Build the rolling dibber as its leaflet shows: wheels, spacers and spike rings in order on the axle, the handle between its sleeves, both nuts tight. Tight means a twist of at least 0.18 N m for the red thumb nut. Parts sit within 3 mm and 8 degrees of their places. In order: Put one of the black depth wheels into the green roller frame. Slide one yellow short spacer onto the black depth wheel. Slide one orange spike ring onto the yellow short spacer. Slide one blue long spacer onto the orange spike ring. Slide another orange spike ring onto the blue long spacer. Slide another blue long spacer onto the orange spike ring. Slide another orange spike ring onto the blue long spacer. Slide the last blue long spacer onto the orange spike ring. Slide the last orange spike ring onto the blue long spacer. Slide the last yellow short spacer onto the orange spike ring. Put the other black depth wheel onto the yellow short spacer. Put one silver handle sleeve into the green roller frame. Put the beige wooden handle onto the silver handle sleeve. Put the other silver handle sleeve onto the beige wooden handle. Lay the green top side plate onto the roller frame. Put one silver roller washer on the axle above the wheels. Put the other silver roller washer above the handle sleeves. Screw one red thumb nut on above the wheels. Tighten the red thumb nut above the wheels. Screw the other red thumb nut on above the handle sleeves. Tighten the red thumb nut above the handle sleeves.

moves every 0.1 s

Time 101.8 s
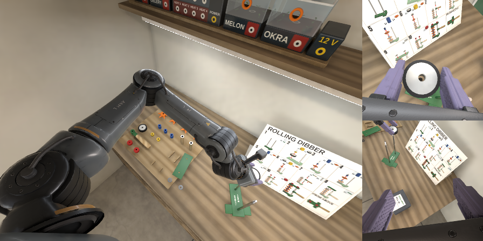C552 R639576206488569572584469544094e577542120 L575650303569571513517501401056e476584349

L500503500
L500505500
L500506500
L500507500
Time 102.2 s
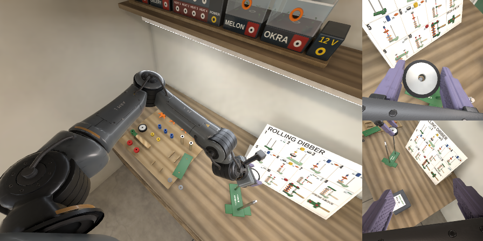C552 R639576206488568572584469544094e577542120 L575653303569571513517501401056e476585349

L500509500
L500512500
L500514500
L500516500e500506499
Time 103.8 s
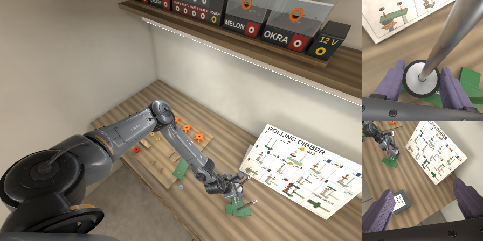C552 R639576206488569572584469544094e577542120 L575703303569571513517501401056e481608339

L500514500500500500518
L500508501
hold
hold
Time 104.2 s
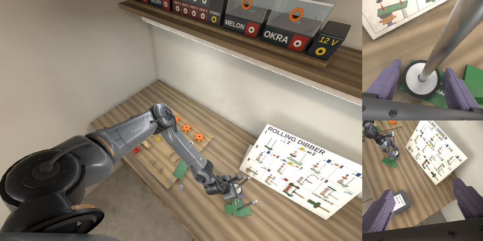C552 R639576206488568572584469544094e577542120 L575706303569571513517501401074e481611338

hold
hold
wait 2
L488491498
L475483497
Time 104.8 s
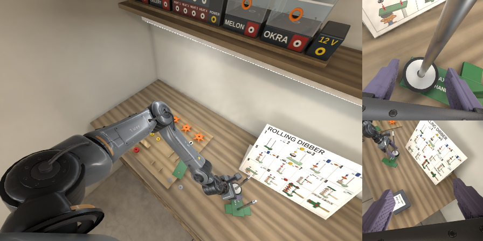C552 R639576205488568572584469544094e577542120 L571703302569571513517501401074e480610339

L468481501
L467483504500500500464
L463487512500502500500e470483518
L459492521500504500500
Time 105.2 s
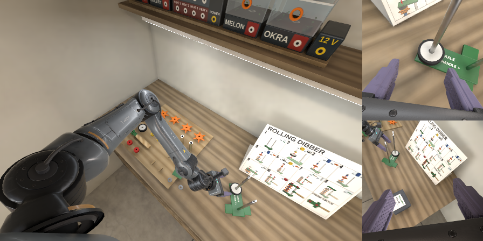C552 R639576205488568572584469544094e577542120 L555697306569571511515501401069e468603346

L458496528500505500500e449489515
L459498530499505499500e444492511
L460500531499504499500e445491507
L462499533500504500500e450488504
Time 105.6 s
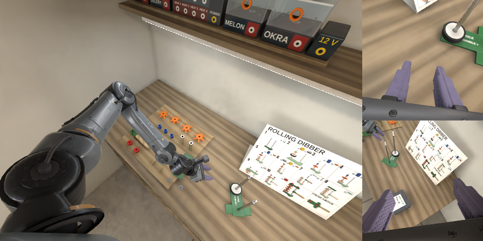C552 R639576206488568572584469544094e577542120 L537696319570571506508500400038e445598351

L462498533500505500500
L460498533500505500500
L460499532500504500500
L461499532500504500500
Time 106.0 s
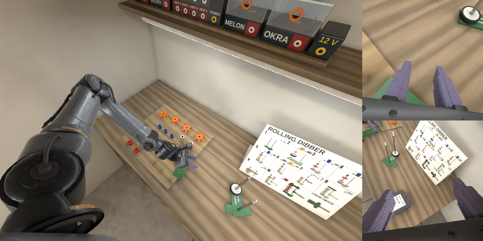C552 R639576206488568572584469544094e577542120 L519695333570571501501500400038e425591351

L460499532500505500500
L460499532500505500500
L460500532500504500500
L461500532500504500500
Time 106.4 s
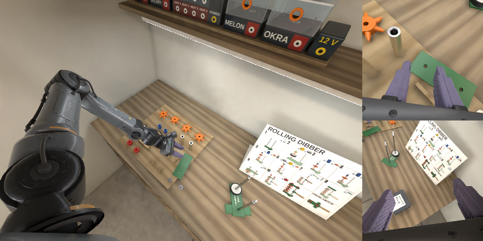C552 R639576206488568572584469544094e577542120 L501695347570571497494501400038e411584347

L460500533500504500500
L459499534500504500500
L460499534500505500500
L462500534500505500500
